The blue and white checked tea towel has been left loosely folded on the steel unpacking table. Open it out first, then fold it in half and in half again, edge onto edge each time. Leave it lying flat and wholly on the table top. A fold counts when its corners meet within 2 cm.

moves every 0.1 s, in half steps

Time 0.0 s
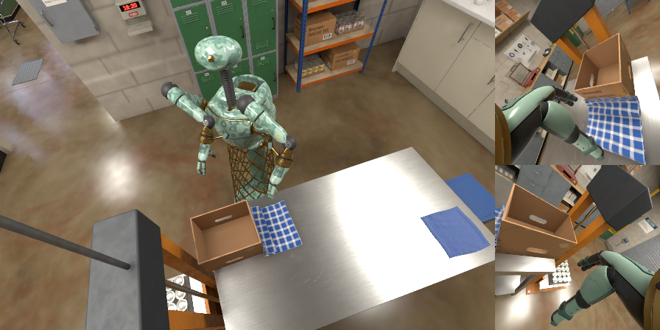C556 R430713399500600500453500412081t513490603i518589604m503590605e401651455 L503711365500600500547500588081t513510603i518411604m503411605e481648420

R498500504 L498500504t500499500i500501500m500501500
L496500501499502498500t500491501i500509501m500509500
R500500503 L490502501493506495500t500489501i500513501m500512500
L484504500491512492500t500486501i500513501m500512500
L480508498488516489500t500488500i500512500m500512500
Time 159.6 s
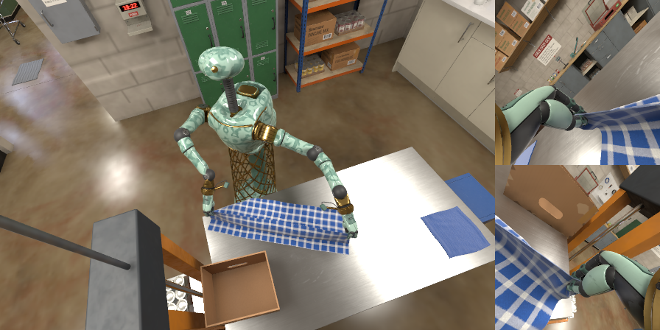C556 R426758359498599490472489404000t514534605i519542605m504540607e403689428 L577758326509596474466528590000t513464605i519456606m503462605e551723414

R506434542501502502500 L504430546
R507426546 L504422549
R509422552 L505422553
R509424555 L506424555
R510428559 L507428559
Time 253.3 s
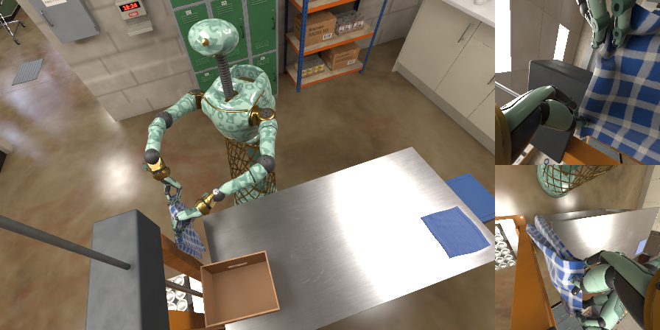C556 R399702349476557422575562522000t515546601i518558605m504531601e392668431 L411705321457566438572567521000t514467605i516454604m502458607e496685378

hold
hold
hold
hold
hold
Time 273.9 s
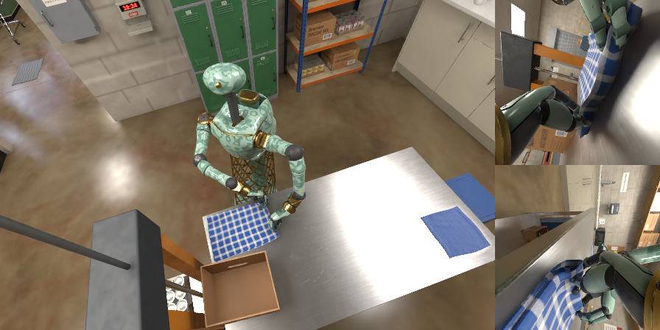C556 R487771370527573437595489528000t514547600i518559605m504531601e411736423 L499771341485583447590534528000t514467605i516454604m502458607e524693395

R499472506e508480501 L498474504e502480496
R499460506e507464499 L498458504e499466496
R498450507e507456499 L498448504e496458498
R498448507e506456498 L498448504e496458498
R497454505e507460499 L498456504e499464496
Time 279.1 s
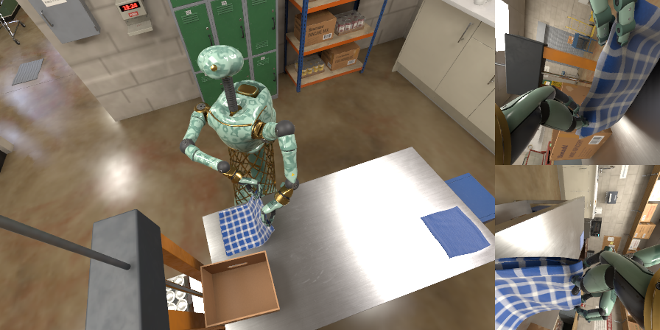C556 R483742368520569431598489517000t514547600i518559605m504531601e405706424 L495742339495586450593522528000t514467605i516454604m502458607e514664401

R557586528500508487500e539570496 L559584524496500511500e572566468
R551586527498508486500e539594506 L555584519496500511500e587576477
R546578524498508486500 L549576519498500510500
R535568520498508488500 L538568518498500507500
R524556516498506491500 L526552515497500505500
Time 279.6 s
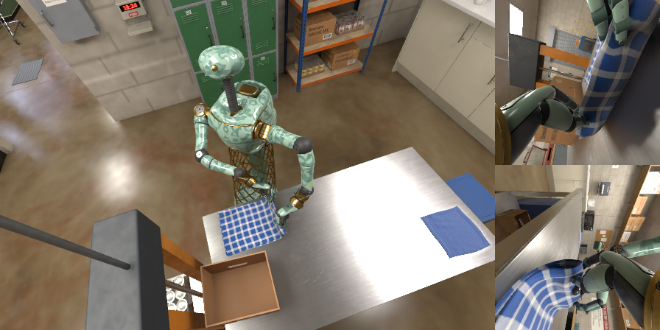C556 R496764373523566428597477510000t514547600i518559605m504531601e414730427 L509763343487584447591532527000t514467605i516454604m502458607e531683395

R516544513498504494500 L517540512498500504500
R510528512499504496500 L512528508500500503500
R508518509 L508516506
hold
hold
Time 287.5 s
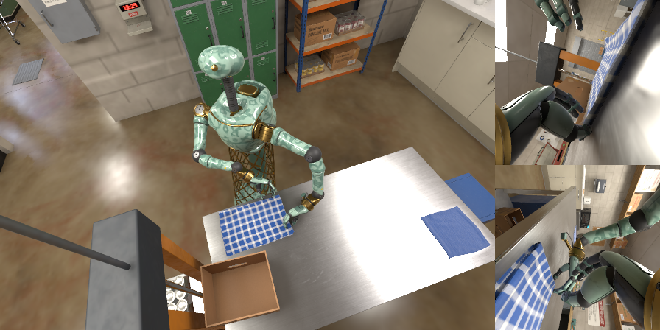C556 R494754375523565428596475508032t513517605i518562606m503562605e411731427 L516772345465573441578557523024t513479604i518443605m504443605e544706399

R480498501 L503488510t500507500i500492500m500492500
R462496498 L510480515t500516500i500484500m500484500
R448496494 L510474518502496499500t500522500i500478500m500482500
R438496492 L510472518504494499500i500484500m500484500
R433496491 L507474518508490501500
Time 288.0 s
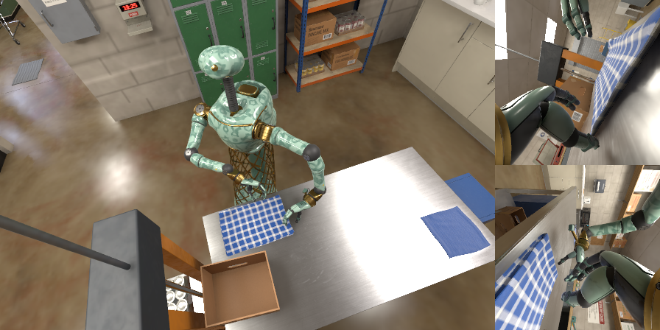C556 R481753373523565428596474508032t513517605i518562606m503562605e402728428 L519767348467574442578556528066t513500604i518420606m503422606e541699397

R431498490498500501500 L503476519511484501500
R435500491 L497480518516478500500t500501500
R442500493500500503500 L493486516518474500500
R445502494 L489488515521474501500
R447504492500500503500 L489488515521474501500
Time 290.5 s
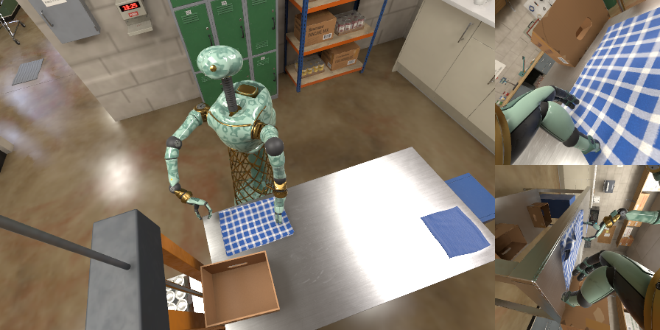C556 R415766359518566427598482508032t513517605i518562606m503562605e388706430 L505771360500600500505500600070t513502604i518419605m503419605e504674389

hold
hold
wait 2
L500500503
R504500505 L501502502
L501502502
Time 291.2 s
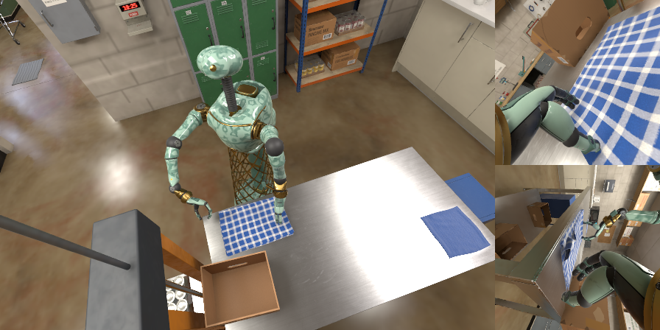C556 R415766358518566427598483508032t513517605i518562606m503562605e388706430 L505771360500600500505500600070t513502604i518419605m503419605e504674389

hold
R499498506
hold
L500500503
L500504503
L500508503
L500508503500502500500
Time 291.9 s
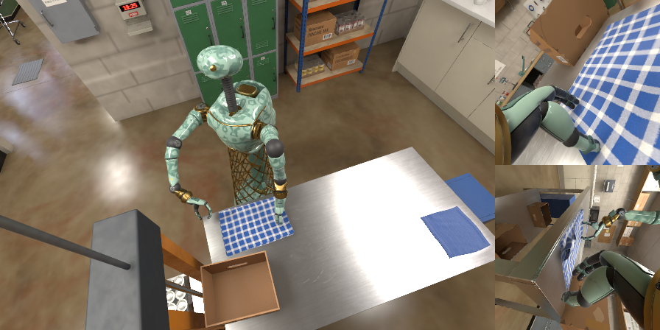C556 R415766358518566427598483508032t513517605i518562606m503562605e388706430 L505773360500600500505500600070t513502604i518419605m503419605e504675388

L500508503
L498506504500500500500
L499506506
L501506504
L500504503
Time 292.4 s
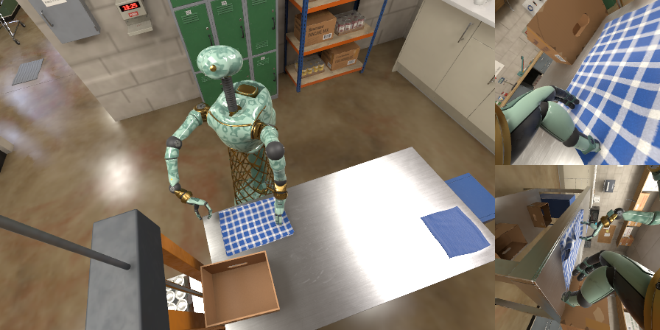C556 R415766359518566427598483508032t513517605i518562606m503562605e388706430 L505774360500600500506500600070t513502604i518419605m503419605e505677387

L500504503
L500506503
L500500503
hold
hold
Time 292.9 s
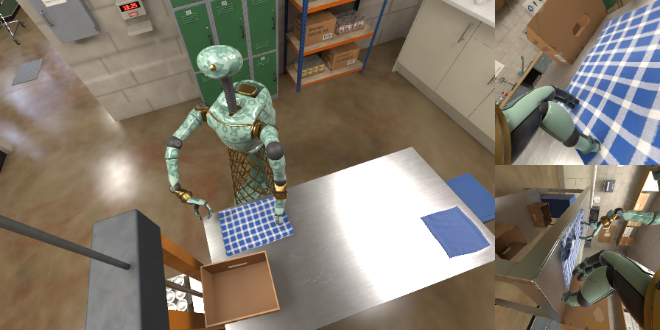C556 R415766358518566427598483508032t513517605i518562606m503562605e388707430 L505775360500600500506500600070t513502604i518419605m503419605e505678387

L500500503
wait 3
L504500505
L512502505t500499501
L524502506
L532502507
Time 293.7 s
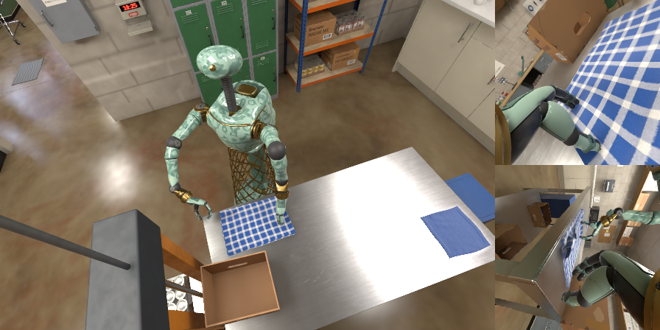C556 R415766359518566427598482508032t513517605i518562606m503562605e388707430 L507774360500600500506500600070t513502605i518419605m504419605e507678387

L547502510
L561502511t500497500i500503500m500502500
L568502513t500490501i500507501m500504500
L571502514t500484501i500511501m500506500
L571502514t500487500
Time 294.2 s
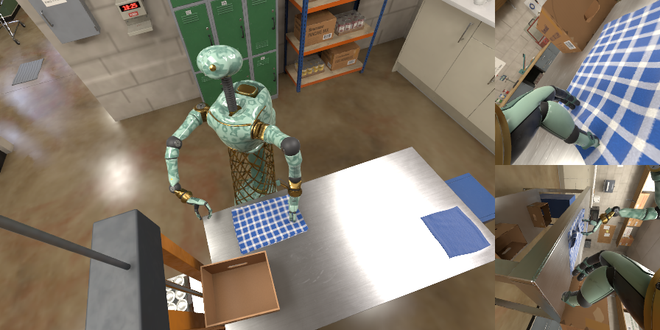C556 R415766359518566427598483508032t513517605i518562606m503562605e388707430 L523774362500600500506500600059t514495606i518425606m504422605e521678392

L571502514t499495500i500504500
L570502512t498501499i500500499
L570502512i500500499m500502500
L571502514t499503499i500500499
L570502515m500503500
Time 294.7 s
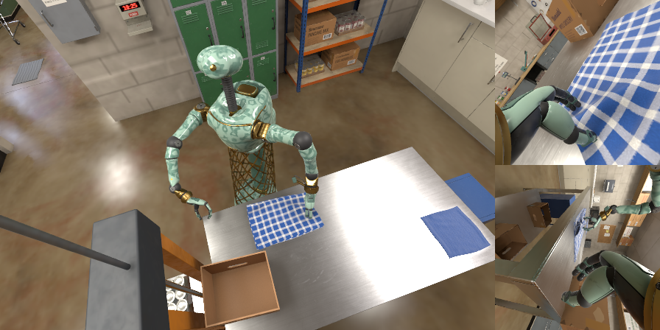C556 R415766359518566427598483508032t513517605i518562606m503562605e388707430 L542774365500600500506500600052t514492605i518429605m504426605e533680398

L570500515t499500499i500501500m500503500
L570500515
L563502513m500503500
L549502512i500501500
L533500509m499503500
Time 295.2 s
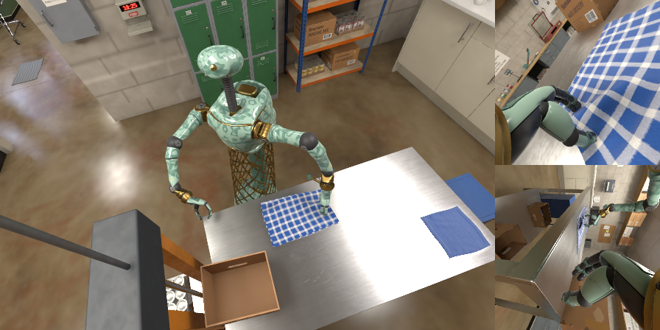C556 R415766359518566427598483508032t513517605i518562606m503562605e388707430 L558775368500600500506500600050t513492604i518430605m504428605e538684400

L521502506i500501500
L512502505
Lt499499500m500502500
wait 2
Lm500501500
Lt500503501i500497501m500498501
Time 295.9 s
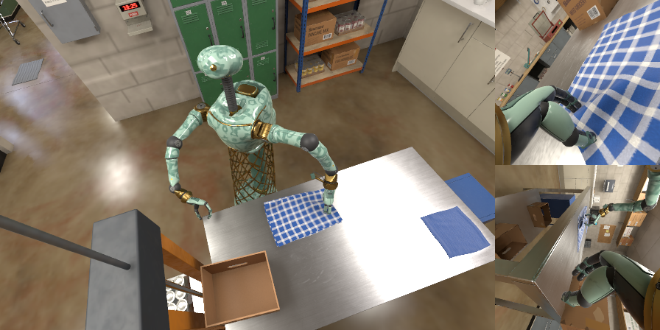C556 R415766359518566427598483508032t513517605i518562606m503562605e388707430 L562775368500600500506500600049t513492604i518431605m504430605e539686400

Lt500508501i500491501m500492501
Lt500511500i500488500m500489500
Lt500509499i500489499m500490499
Lt500507499i500492498m500492499
hold
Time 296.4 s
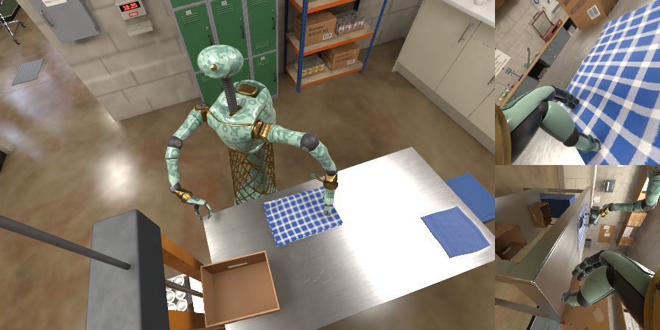C556 R415766359518566427598483508032t513517605i518562606m503562605e388707430 L563775368500600500506500600071t513502604i518418605m504419605e539686400

Lt499504500m500496500
Li500501501
Li500502501
Lt500500499
Lt500495501i500505501m500502501
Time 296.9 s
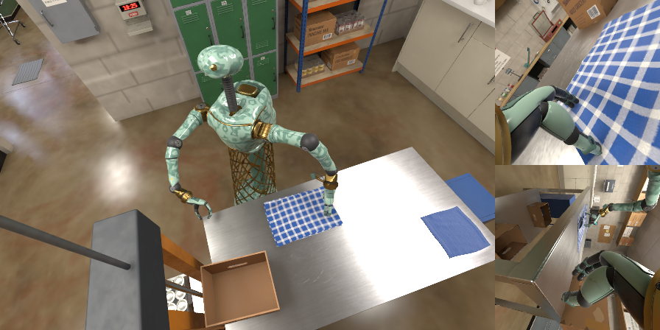C556 R415766359518566427598483508032t513517605i518562606m503562605e388707430 L563775368500600500506500600076t512505604i518417605m503417605e539686400

Lt501487502i500510501m500505500
Lt501480502i499514501m500508500
Lt501485501i499509500m500506500
Lt500494500i500504500
Lt500500499m500501500
Lt500503499i500499499m500501500
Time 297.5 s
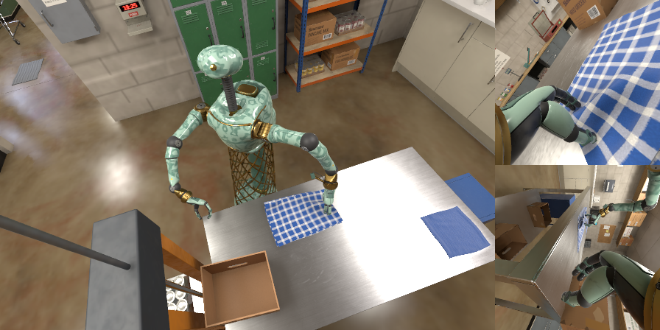C556 R415766359518566427598483508032t513517605i518562606m503562605e388707430 L562774368500600500506500600053t513492606i517428606m504424605e539686400

L500496503t500503499
L497484503m500502500e487492490
L492470499500500500500m500502500e474482485
L475450495t500506499i500494500m500496500e463466487
L464438494t500509499i500491500m500493500
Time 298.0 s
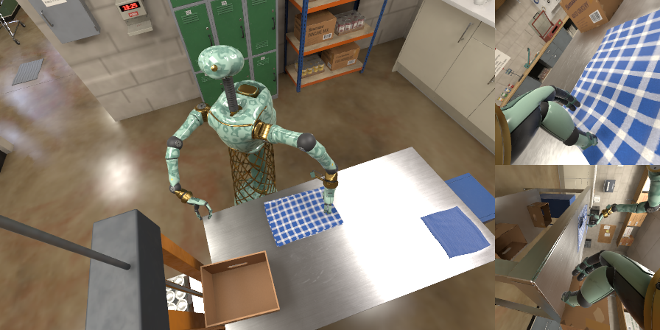C556 R416766358518566427598483508032t513517605i518562606m503562605e388707430 L561768367500600500506500600057t513495605i517426605m504425605e533681398

L471456496t500508500m500493500
hold
Lt500501500
L503502503
hold
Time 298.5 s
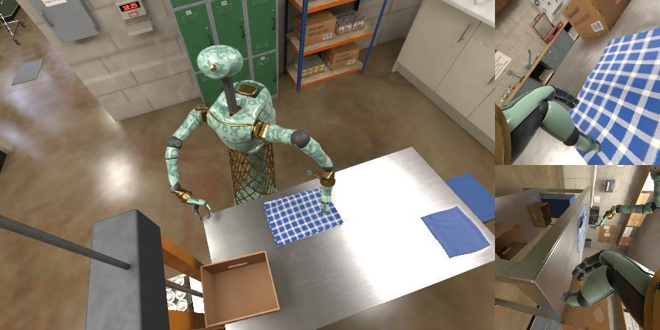C556 R416766359518566427598483508032t513517605i518562606m503562605e388707430 L557763366500600500506500600072t513503604i517419605m503418605e529676398

hold
hold
R499500506494500499500
R499502506489502499500
R499504506483504498500
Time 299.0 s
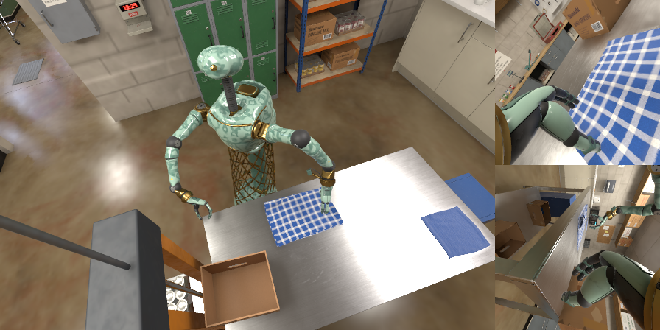C556 R415766358518563424598483508032t513517605i518562606m503562605e387707431 L557763366500600500506500600072t513503604i517419605m503418605e529676398

R501504507480504498500
R501506507477504498500
R499508506475504498500
R497506505475504498500
R498506507477504498500
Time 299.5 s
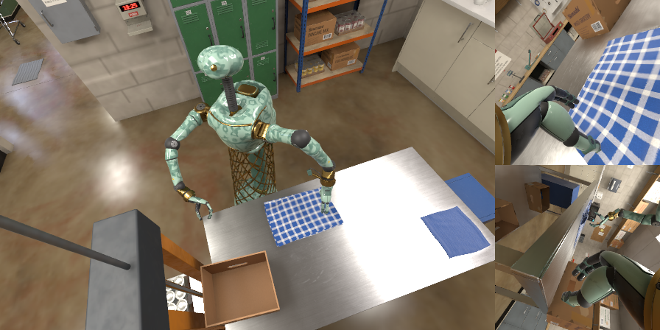C556 R415767359515544412598483508032t513517605i518562606m503562605e382714435 L557763366500600500506500600072t513503604i517419605m503418605e529676398

R499504506483504498500
R499502506487502500500
R498502504492502499500
R501502504494502499500
R501500504497500500500
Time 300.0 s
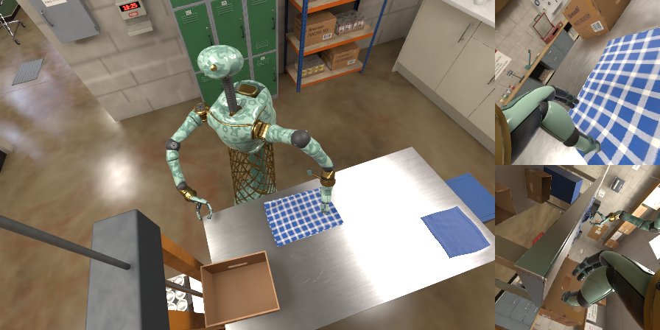C556 R415768359513534407598483508032t513517605i518562606m503562605e381718437 L557763366500600500506500600072t513503604i517419605m503418605e529676398

hold
hold
R511494507503502495500t500504500i500496500m500496500
R520488509508504491500t500507499i500495499m500498500
R531482513515506487500t500503500i500496500m500497500
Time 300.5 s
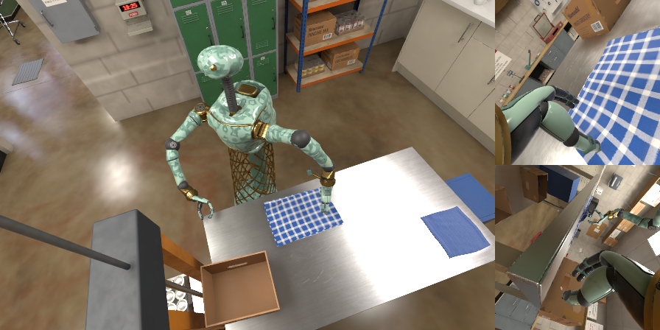C556 R417767359513536408598479506027t513520605i518559605m503560605e380717437 L557763366500600500506500600072t513503604i517419605m503418605e529676398

R540478516520506483500t500507498i500495499m500498499
R545476517522508479500t501513497i500491498m500495499
R554474518523508478500t500499500i500501500m500499500e497494503
R555474519525508477500
R555476519526510475500
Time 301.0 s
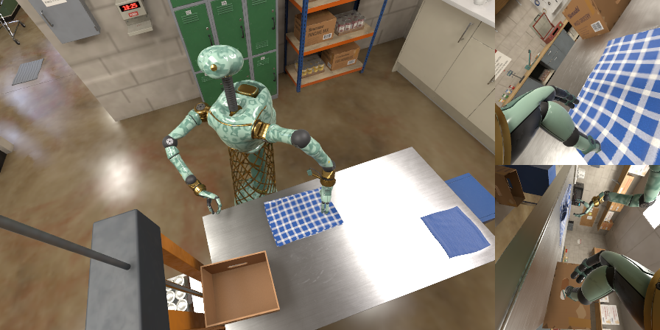C556 R431761363515553417592461492019t513525604i518556605m503557605e378714438 L557763366500600500506500600072t513503604i517419605m503418605e529676398

R555480519526510475500
R555486519525508477500
R555490519525508477500
R555494519526508475500
R554498518528510477500
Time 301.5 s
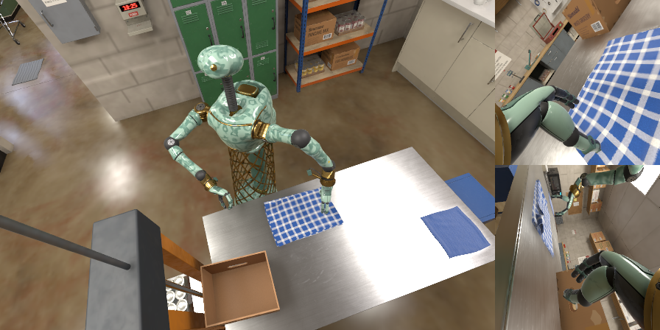C556 R446758367522568431579446472023t513522604i518557605m503557605e381713435 L557763366500600500506500600072t513503604i517419605m503418605e529676398

R554498518526510478500
R552498516525510477500
R551500517526508475500
R551500517526508475500
R550498516525510477500
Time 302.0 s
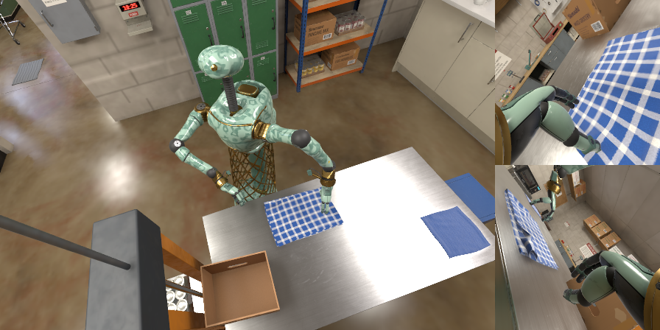C556 R462759372533578447563440450023t513522604i518557605m503557605e390711429 L557763366500600500506500600072t513503604i517419605m503418605e529676398

R551500515525510477500
R552500516526508478500
R551500517526508478500
R551500517525510477500
R551504515525510477500
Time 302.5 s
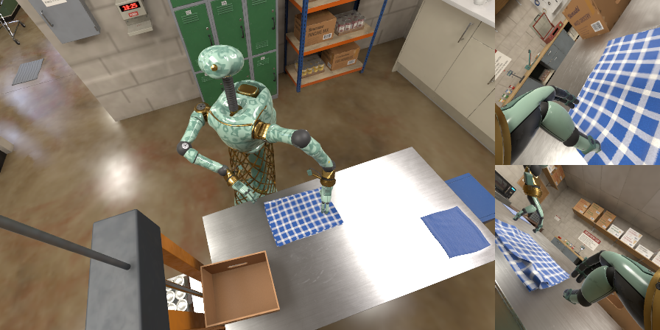C556 R477759376546581464544443431023t513522604i518557605m503557605e400712425 L557763366500600500506500600072t513503604i517419605m503418605e529676398

R547510513522508479500
R542516509517506483500
R535522505514504488500
R525528502508502494500
R518530500502502496500
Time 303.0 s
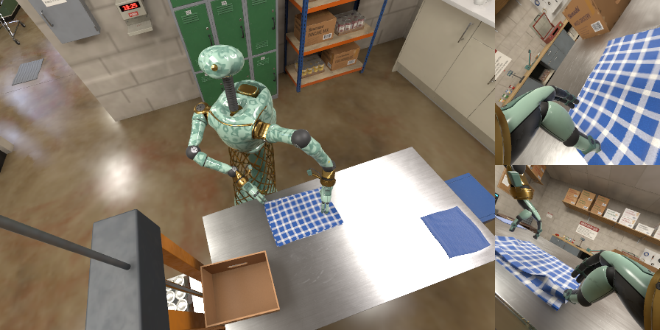C556 R488764377556579473533450420023t513522604i518557605m503557605e408720424 L557763366500600500506500600072t513503604i517419605m503418605e529676398

R510526499
R506518501500500500500
hold
hold
hold
hold
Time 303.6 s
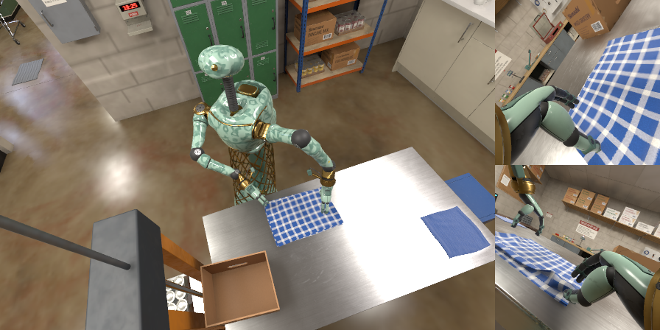C556 R490768376556578473532450420023t513522604i518557605m503557605e411724425 L557763366500600500506500600072t513503604i517419605m503418605e529676398

hold
R497500503
hold
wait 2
R507508499
R516516497
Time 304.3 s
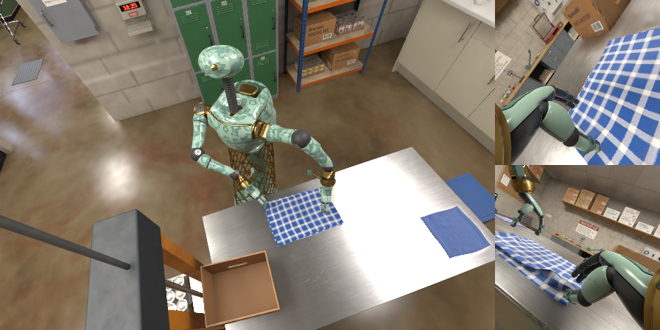C556 R491769376556578473532450420023t513522604i518557605m503557605e412725425 L557763366500600500506500600072t513503604i517419605m503418605e529676398

R513514500
R506506501
hold
hold
hold
Rt500504500i500495500m500495500
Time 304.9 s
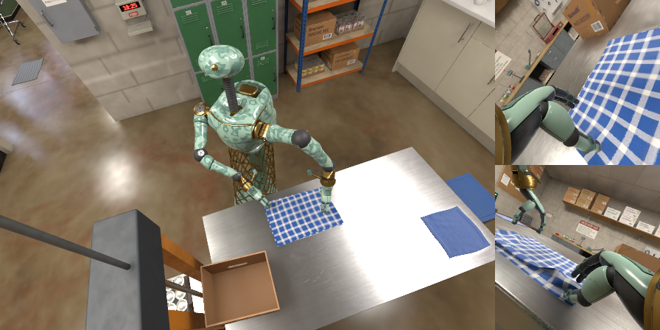C556 R493771375556578473532450420023t513522604i518557605m503557605e414727425 L557763366500600500506500600072t513503604i517419605m503418605e529676398

hold
Rt500504500i500495500m500495500
Rt500503500i500495500m500495500
Rt500503500i500495500m500495500
Rt500503500i500495500m500495500
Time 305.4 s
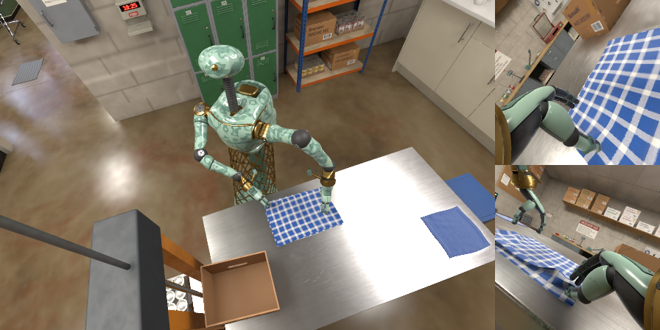C556 R493771375556578473532450420011t513527604i518550605m503550605e414727425 L557763366500600500506500600072t513503604i517419605m503418605e529676398

Rt500504500i500495500m500495500
Ri500495500m500495500
Rt500504500i500494500m500495500
Rt500504500i500494499m500495500
Rt499504500i500494498m500495499
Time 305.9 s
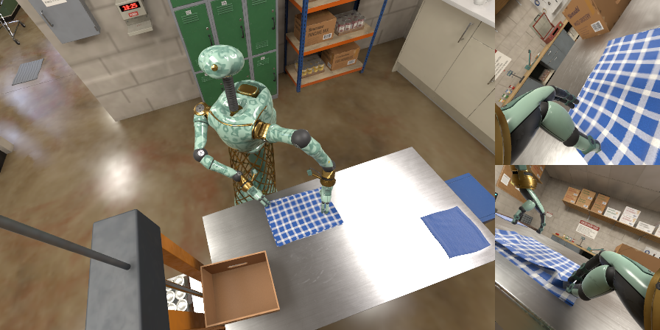C556 R493771375556578473532450420000t513531605i518543606m503543606e414727425 L557763366500600500506500600072t513503604i517419605m503418605e529676398

Rt499505500m500495499
Rt500503499i499498499m500498499
Rt501511496i499493498m501496498
Rt502519492i498488495m501493496
Rt503524490i498485493m501492496
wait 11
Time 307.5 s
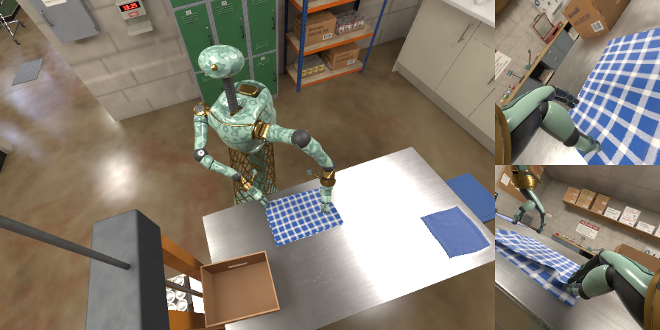C556 R493771375556578473532450420000t513531605i518541605m503540606e414727425 L557763366500600500506500600072t513503604i517419605m503418605e529676398

R502486499496500498500
R505470493493498495500
R510456487491494492500
R513448481488494492500e506500501
R515444480485494492500
